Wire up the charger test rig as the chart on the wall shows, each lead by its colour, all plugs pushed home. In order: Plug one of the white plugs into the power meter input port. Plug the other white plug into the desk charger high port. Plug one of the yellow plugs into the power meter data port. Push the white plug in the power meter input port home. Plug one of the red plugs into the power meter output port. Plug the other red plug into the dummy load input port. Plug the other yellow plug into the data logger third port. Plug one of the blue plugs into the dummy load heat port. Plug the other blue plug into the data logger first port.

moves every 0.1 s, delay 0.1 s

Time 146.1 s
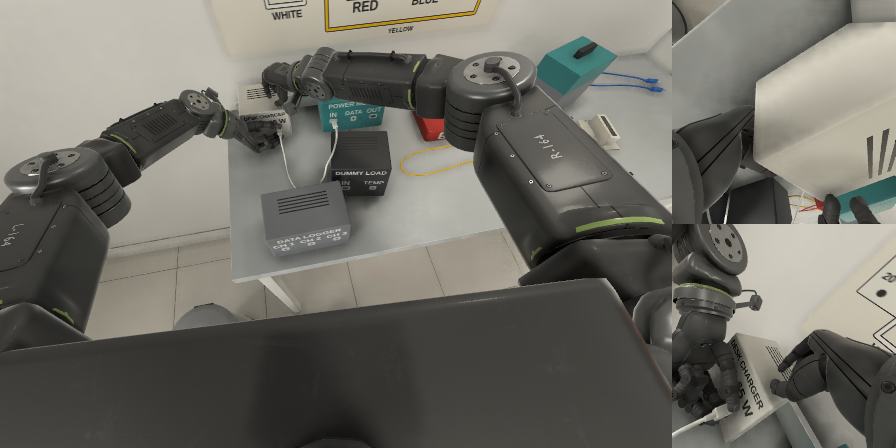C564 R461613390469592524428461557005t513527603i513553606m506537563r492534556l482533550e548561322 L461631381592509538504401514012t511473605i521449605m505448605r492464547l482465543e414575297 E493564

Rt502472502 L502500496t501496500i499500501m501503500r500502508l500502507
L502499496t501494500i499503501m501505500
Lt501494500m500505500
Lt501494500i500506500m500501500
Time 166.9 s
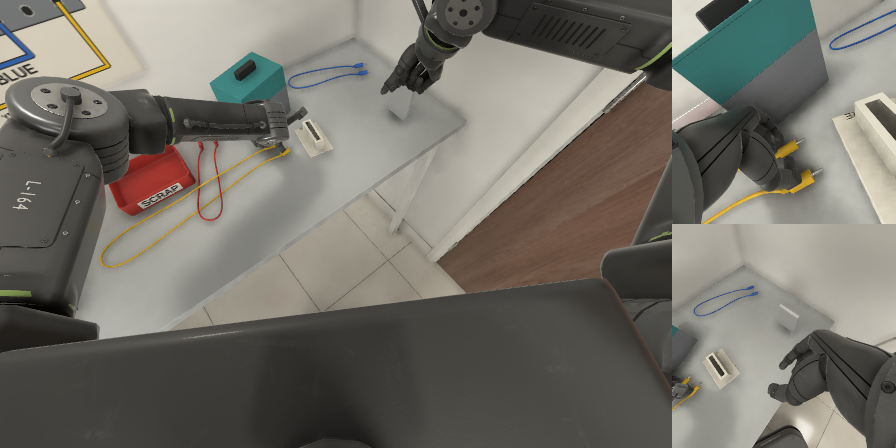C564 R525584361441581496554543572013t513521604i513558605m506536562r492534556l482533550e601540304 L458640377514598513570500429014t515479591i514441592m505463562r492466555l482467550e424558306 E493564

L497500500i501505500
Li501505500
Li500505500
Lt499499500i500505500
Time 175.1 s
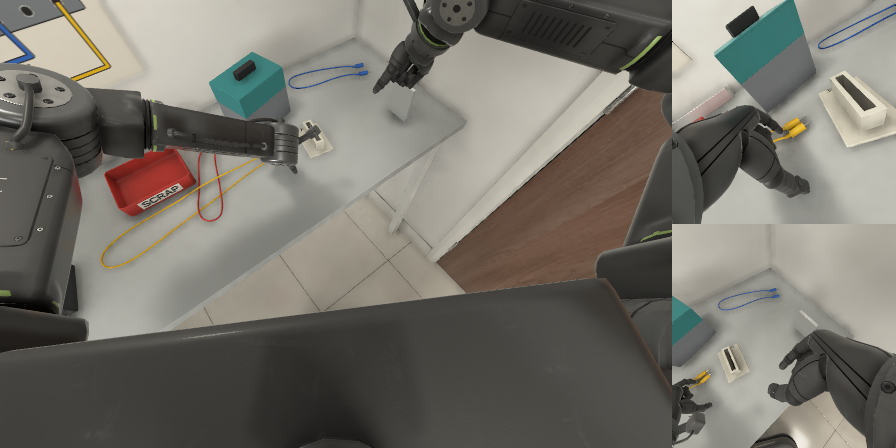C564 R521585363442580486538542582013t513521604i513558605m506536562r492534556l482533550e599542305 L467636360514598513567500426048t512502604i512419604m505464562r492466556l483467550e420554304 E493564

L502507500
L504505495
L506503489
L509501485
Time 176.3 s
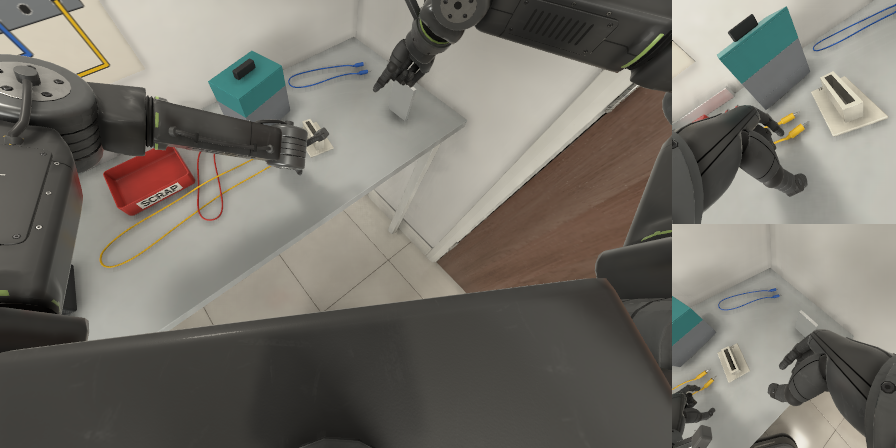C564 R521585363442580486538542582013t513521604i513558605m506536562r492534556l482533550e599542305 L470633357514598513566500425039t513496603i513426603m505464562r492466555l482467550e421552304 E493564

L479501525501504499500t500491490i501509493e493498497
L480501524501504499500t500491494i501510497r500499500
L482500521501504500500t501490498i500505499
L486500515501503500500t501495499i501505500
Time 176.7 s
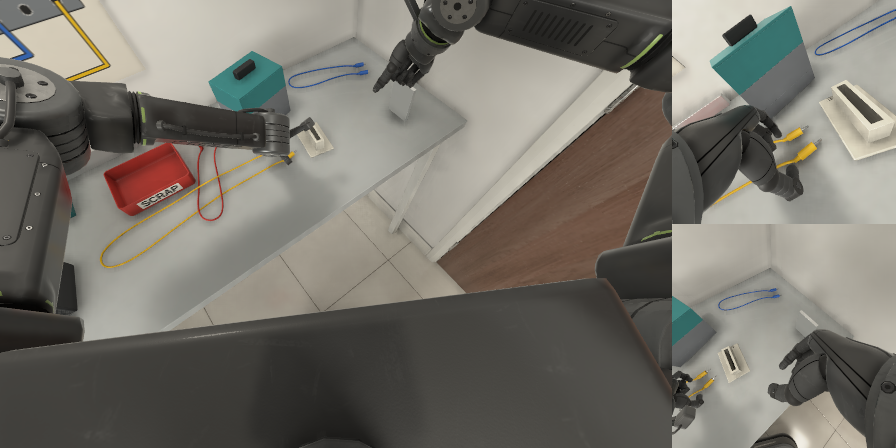C565 R521585363442580486538542582013t513521604i513558605m506536562r492534556l482533550e599542305 L463633366516598512562500421023t513486591i514437591m505464563r492466556l482468550e417552303 E493564

L490500510i500504500
L494500505
Lt500499500
hold
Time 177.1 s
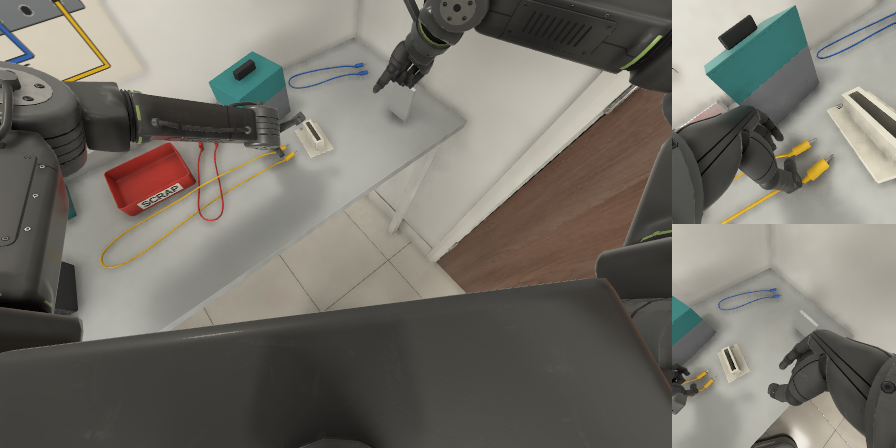C565 R521585363442580486538542582013t513521604i513558605m506536562r492534556l482533550e599542305 L460634369516598512560500420017t514482590i514442591m505464563r492466556l482468550e417552303 E493564

Lt500497500i501504499m500500499r500500499l500499499
Lt500499500i500500501r500501500l500499500
Lt500497499i500502499r500500499
Lt500499500i499498500r500500501
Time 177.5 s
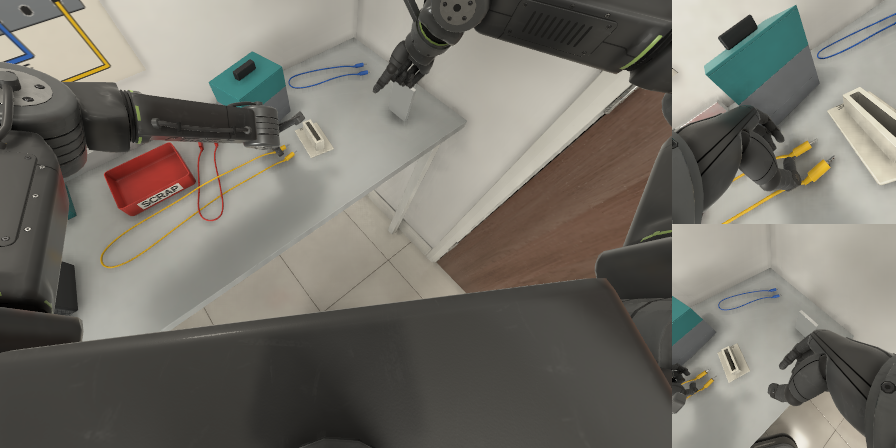C565 R521585363442580486538542582013t513521604i513558605m506536562r492534556l482533550e599542305 L460634369516598513560500420013t514480590i514443591m505464562r492466555l482467550e417552303 E493564

Lm500500501
L500500500i500498501
L502503503
L504507506499500501500
L505511508499499501500r500500499
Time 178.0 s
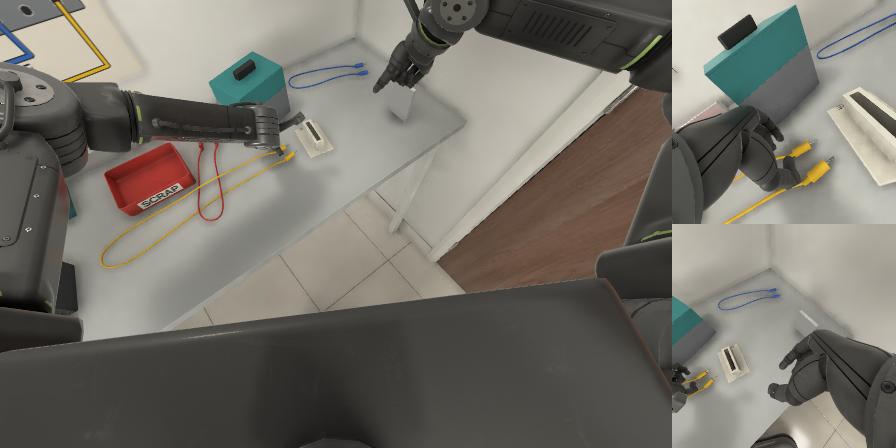C564 R521585363442580486538542582013t513521604i513558605m506536562r492534556l482533550e599542305 L460634370516598513560500420014t514479590i514442592m505464563r492466556l482467550e417553303 E493564

L504512508499499501500
L500512507
L496508508
L493506508
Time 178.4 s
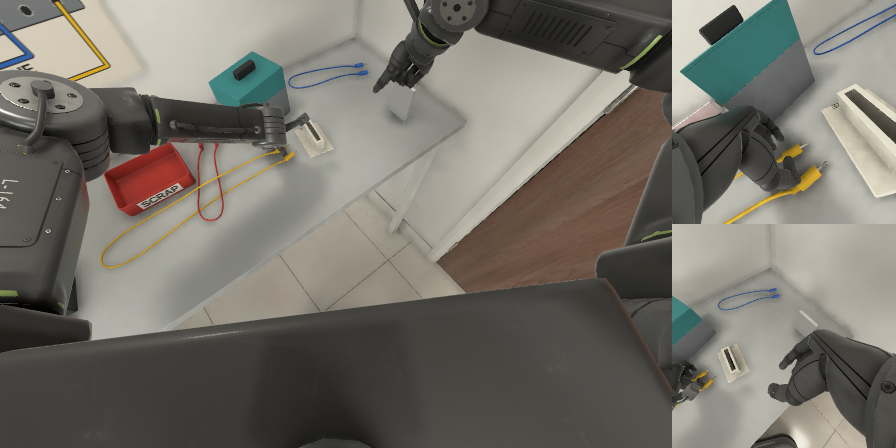C565 R521585363442580486538542582013t513521604i513558605m506536562r492534556l482533550e599542305 L461638373515598511561500421014t514479590i514442592m505464563r492466555l482467550e421556304 E493564

L493504507
L496504505
L499504502
hold
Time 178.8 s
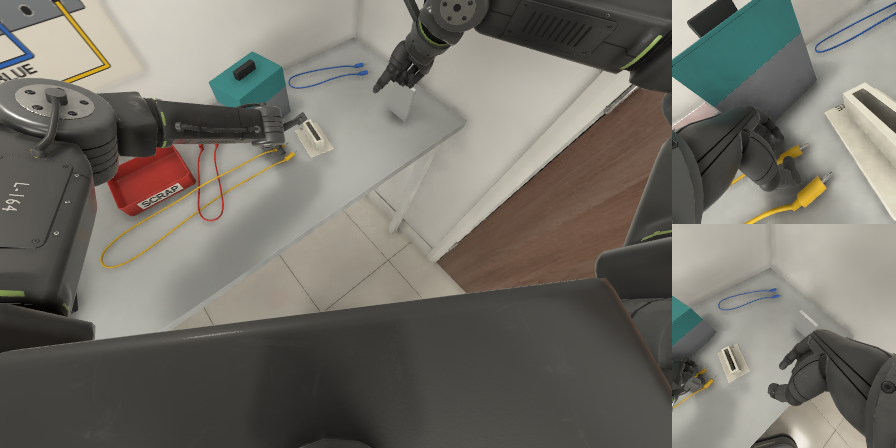C565 R521585363442580486538542582013t513521604i513558605m506536562r492534556l482533550e599542305 L460640376515598511561500421014t514479590i514442592m505464563r492466555l482467550e422558304 E493564

hold
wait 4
L499500499
L499501499
Lt500495500i500505500
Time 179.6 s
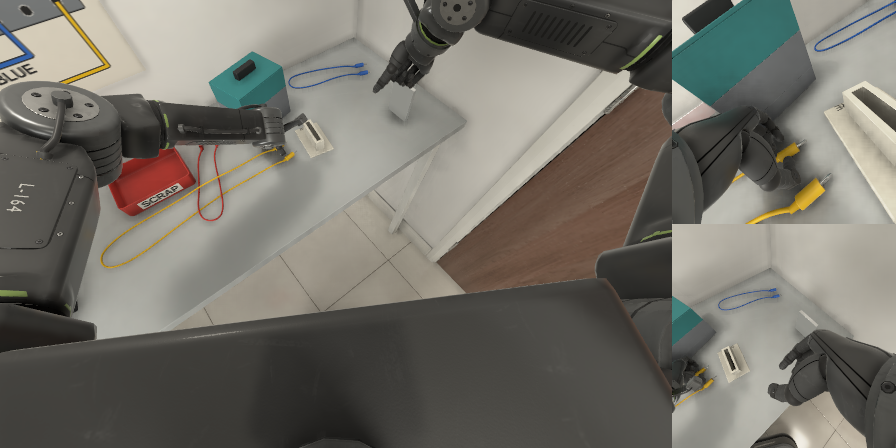C565 R521585363442580486538542582013t513521604i513558605m506536562r492534556l482533550e599542305 L460641376515598511561500421014t514479590i514442592m505464563r492466555l482467550e423559304 E493564

hold
L500500498i500505500
Li501505500
Li501505500
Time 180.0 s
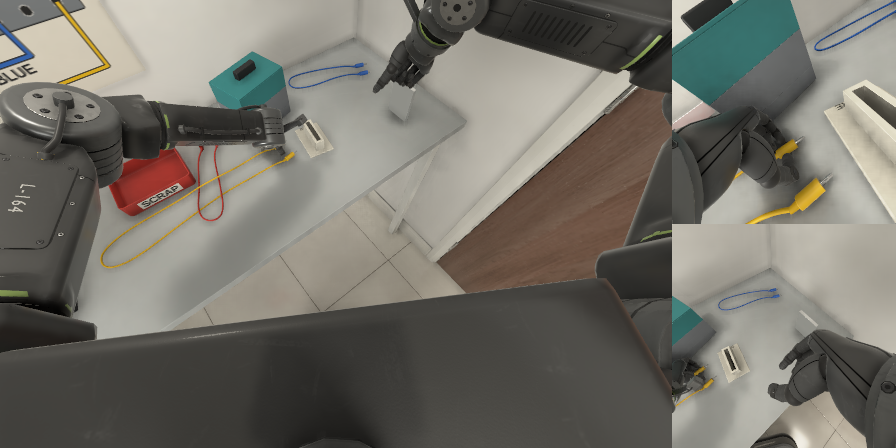C565 R521585363442580486538542582013t513521604i513558605m506536562r492534556l482533550e599542305 L460642376515598512561500421007t514475590i515446592m505464563r492466555l482467550e423559304 E493564

Lt501499500i501505500
L499500499t500498500i500505500
Lt501499500i500501500
L499501499t500498499i500503498m500500499
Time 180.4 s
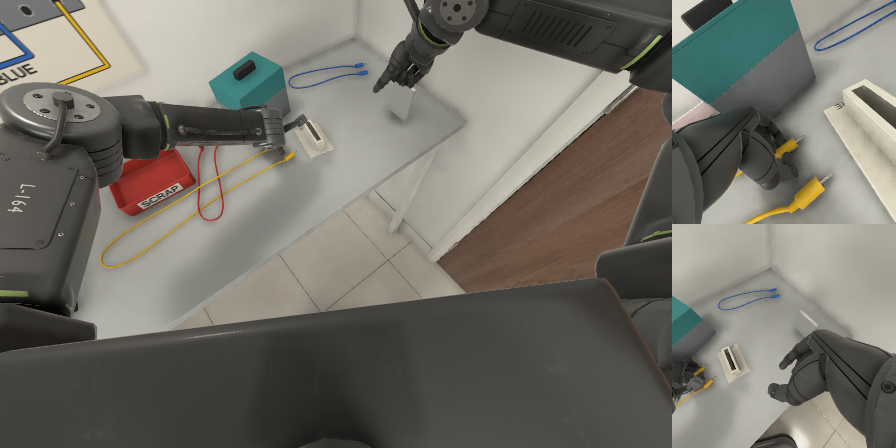C564 R521585363442580486538542582013t513521604i513558605m506536562r492534556l482533550e599542305 L460642376515598512561500421003t514474590i515451592m505464563r492466555l482467550e423559304 E493564

Lt501494497i501506496m500500497r500500498l500500498
Lt501491496i502509495
L500500499m500500497r500500497l501500498
Lt501491497i502509496m500500497l501500498
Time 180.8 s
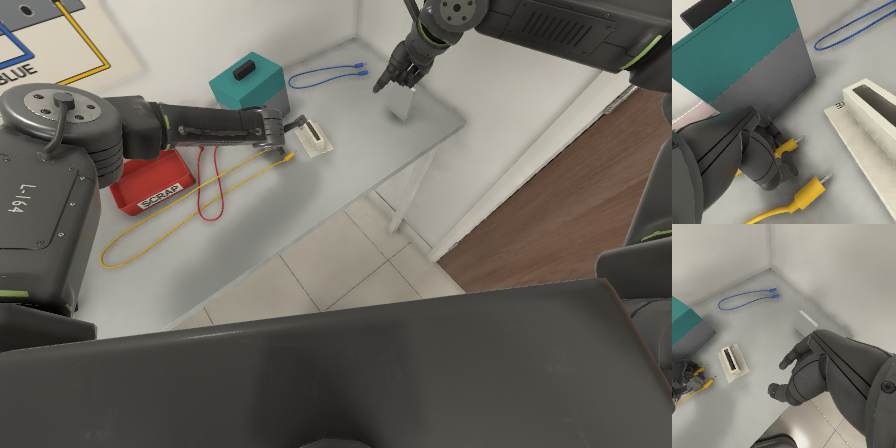C564 R521585363442580486538542582013t513521604i513558605m506536562r492534556l482533550e599542305 L459642376515598511561500421002t515472589i516453591m505464560r492466554l482467549e422560304 E493564

L500500499r500500498
Lt501491496m500500497r500500498l500500498
Li498509495r500500498l500500498
hold
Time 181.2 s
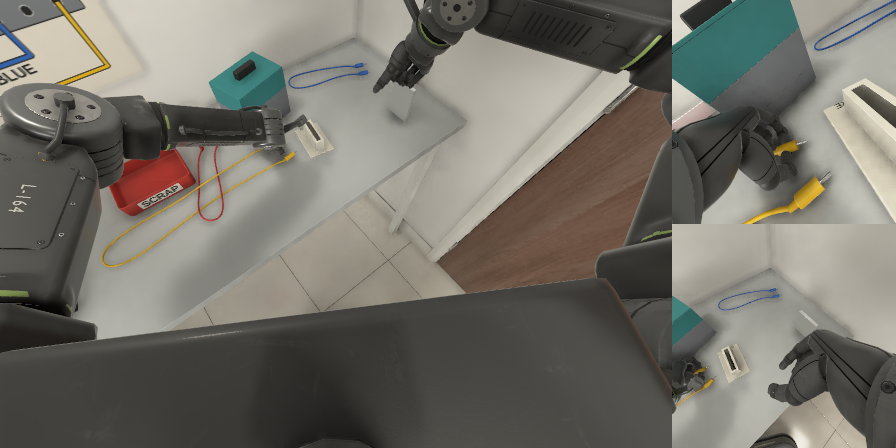C564 R521585363442580486538542582013t513521604i513558605m506536562r492534556l482533550e599542305 L460642376515598511561500421001t514472589i520454591m505464557r492466551l483467546e423560304 E493564

L499501499m500500498r500500498l500500498
hold
hold
Lt503491496m500499498r500499499l500499499
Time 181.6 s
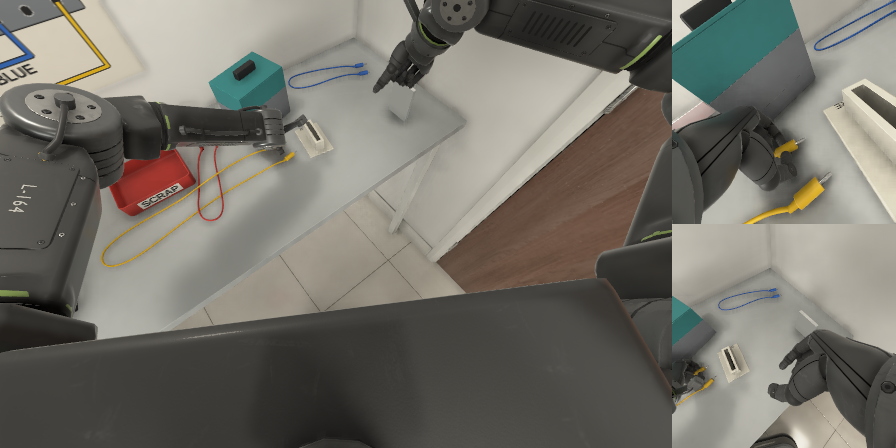C564 R521585363442580486538542582013t513521604i513558605m506536562r492534556l482533550e599542305 L460642376515598512561500421001t514472589i516454591m505464554r492467549l482467544e423560304 E493564

hold
hold
hold
R498499500501498500500t500503500i500496500 L499499499r499499499l500499499
